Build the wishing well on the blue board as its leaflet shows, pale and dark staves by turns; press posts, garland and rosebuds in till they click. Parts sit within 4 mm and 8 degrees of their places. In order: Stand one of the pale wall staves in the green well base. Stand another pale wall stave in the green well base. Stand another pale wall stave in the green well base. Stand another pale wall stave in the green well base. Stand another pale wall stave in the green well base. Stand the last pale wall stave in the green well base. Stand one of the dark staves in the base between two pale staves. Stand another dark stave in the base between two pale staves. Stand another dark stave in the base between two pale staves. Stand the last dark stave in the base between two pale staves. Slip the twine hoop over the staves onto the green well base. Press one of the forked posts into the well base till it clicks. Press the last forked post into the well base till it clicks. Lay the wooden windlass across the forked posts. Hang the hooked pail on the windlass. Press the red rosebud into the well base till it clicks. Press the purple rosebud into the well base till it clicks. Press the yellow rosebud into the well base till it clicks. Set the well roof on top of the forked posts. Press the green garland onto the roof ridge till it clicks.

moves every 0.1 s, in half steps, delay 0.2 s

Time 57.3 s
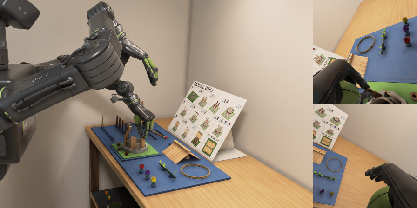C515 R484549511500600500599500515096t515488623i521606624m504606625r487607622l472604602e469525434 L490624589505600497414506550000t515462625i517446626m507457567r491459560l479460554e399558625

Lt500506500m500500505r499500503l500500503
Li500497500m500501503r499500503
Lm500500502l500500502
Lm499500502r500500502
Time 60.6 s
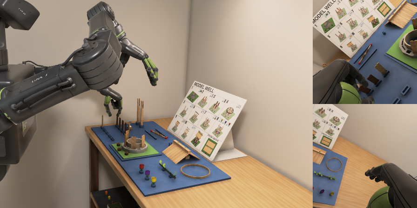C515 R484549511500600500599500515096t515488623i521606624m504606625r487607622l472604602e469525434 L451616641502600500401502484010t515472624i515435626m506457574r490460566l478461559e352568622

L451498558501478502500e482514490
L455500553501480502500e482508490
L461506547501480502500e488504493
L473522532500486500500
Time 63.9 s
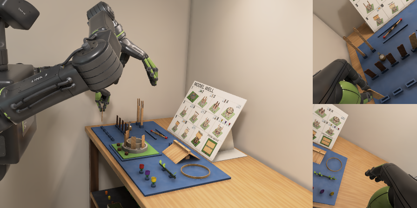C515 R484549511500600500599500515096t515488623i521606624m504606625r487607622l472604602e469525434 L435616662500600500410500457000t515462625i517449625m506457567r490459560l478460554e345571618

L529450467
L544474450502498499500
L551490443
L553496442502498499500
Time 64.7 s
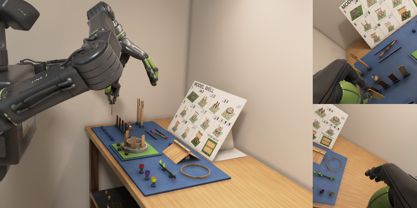C515 R484549511500600500599500515096t515488623i521606624m504606625r487607622l472604602e469525434 L449603646501600501411502455000t515462625i517449625m506456566r490459559l478460554e353567622

L550498441501498497500t502493498i500504499
L547498441501498497500
L549498440501498497500
L550498441501498497500
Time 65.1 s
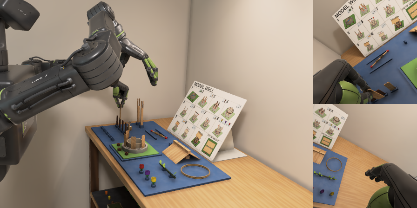C515 R484549511500600500599500515096t515488623i521606624m504606625r487607622l472604602e469525434 L462603632503600501412503453000t515462625i517449625m506456566r490459559l478460554e362564625

L550498441502498499500
L549496442502496499500
Re501500502 L550496441e566478503
L550496441501498497500
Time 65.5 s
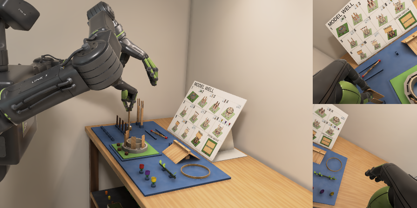C515 R484549511500600500599500515096t515488623i521606624m504606625r487607622l472604602e469525434 L472603621504600502412504452000t515462625i517449625m506456566r490459559l478460554e374561627

L551494443501498497500
L549502442499498498500
L541512450501498497500
L531526459
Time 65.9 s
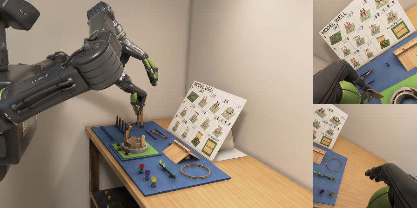C515 R484549511500600500599500515096t515488623i521606624m504606625r487607622l472604602e469525434 L485603607505600502414505450000t515462625i517449625m506456566r490459559l478460554e389556627

L517540475
L505544490
L499540498
L499532498
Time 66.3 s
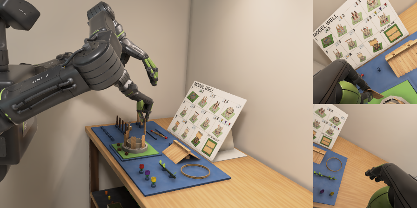C515 R484549511500600500599500515096t515488623i521606624m504606625r487607622l472604602e469525435 L491611600506600502414506449000t515462625i517449625m506456566r490459559l478460554e400556625

L499522498
L498512497
hold
hold
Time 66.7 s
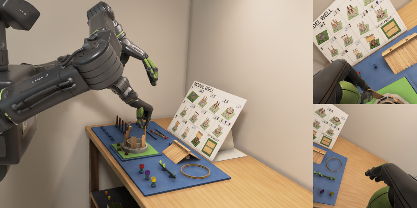C515 R484549511500600500599500515096t515488623i521606624m504606625r487607622l472604602e469525435 L491617600506600502414506449000t515462625i517449625m506456566r490459559l478460554e401558625

hold
L499502498
L499506498
L498506497e508494497
L498506497
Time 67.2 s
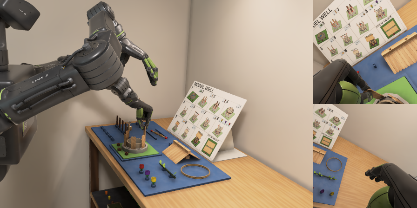C515 R484549511500600500599500515096t515488623i521606624m504606625r487607622l472604602e469525435 L491618600506600502414507449000t515462625i517449625m506456566r490459559l478460554e401559625

L499504498
L499506498
L499502498
L498504497
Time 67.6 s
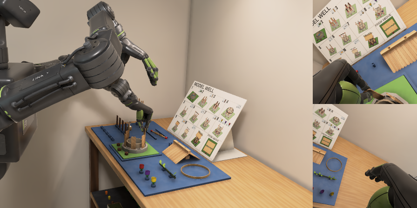C515 R484549511500600500599500515096t515488623i521606624m504606625r487607622l472604602e469525434 L491620600506600502414506450000t515462625i517449625m506456566r490459559l478460554e401558625

L498506497
L498508497
L499510498
L499510498
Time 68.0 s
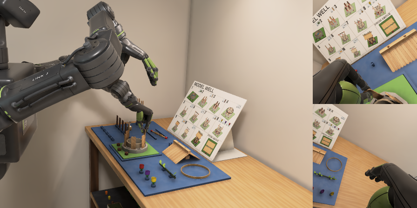C515 R484549511500600500599500515096t515488623i521606624m504606625r487607622l472604602e469525434 L491622600506600502414506449000t515462625i517449625m506456566r490459559l478460554e401559625

L499506498
L499502498
hold
hold
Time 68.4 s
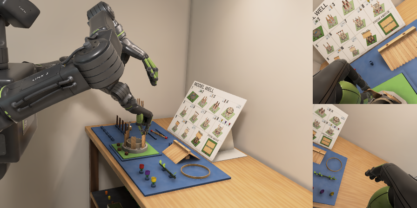C515 R484549511500600500599500515096t515488623i521606624m504606625r487607622l472604602e469525434 L491624600506600502414506449000t515462625i517449625m506456566r490459559l478460554e402559624

hold
Lt501496499i500502500
Lt500499500i500499500
Lt500502500i500498500
Lt500505500i499497500
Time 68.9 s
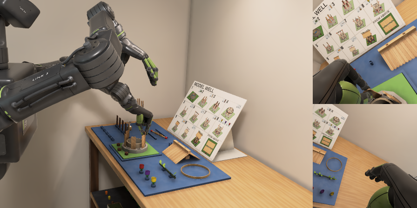C515 R484549511500600500599500515096t515488623i521606624m504606625r487607622l472604602e469525434 L491624600506600502414506449000t515462625i517448626m506456566r490459559l478460554e402560624

Lt500511500i498488500m500500502r500500502l500500501
Li498488500m500501505l500501503
Lt500504500i499491500m500501505l501502503
Lm500501504r500500502l501501503
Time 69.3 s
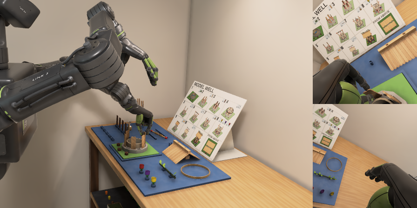C515 R484549511500600500599500515096t515488623i521606624m504606625r487607622l472604602e469525434 L491624600506600502414506449006t515470625i516441626m506456568r490459560l478460554e402560624

Li500499500m500500502r500500502l500500502
Lm500500502r500500502l500500502
Lr500500502
hold
Lr500500502l500500501
Lr500501501
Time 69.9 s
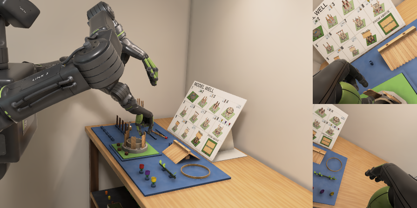C515 R484549511500600500599500515096t515488623i521606624m504606625r487607622l472604602e469525434 L491624600506600502414506449010t515471625i515435626m506457574r490459564l479461559e402560624

Lr500501501
L496494498
L496488498
L499476498
L498464501
L490464511
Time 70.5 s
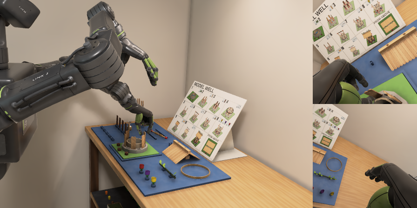C515 R484549511500600500599500515096t515488623i521606624m504606625r487607622l472604602e469525434 L491623600506600502414507449010t515471625i515435626m506457574r490460566l478461560e401559625

L476472530499502503500
L467482545499504503500
L464492554499504503500
L461496558498504504500
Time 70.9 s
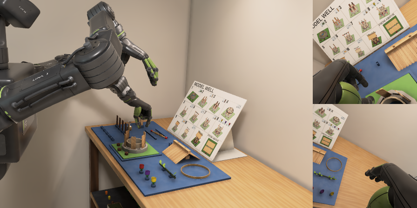C515 R484549511500600500599500515096t515488623i521606624m504606625r487607622l472604602e469525434 L488617605505600502413505450010t515471625i515435626m506457574r490460566l478461560e397558626

L462496555498506504500
L462496555499506503500
L460496557500504504500
L461500554500504504500
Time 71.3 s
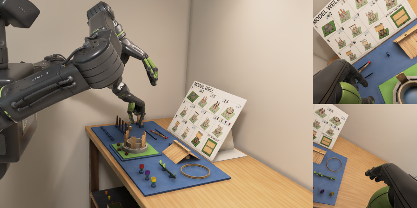C515 R484549511500600500599500515096t515488623i521606624m504606625r487607622l472604602e469525434 L480616618503600501411503454010t515471625i515435626m506457574r490460566l478461560e385559627

L465508549499504503500
L473518536
L483530521500502500500
L493536507
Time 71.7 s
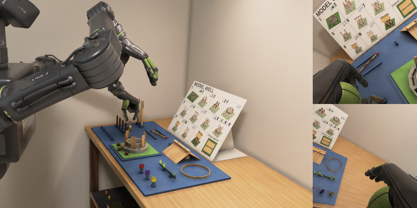C515 R484549511500600500599500515096t515488623i521606624m504606625r487607622l472604602e469525434 L472618630500600500410500456010t515471625i515435626m506457574r490460566l478461560e375560627

L497532499
L500522496
L500514496
L498508497
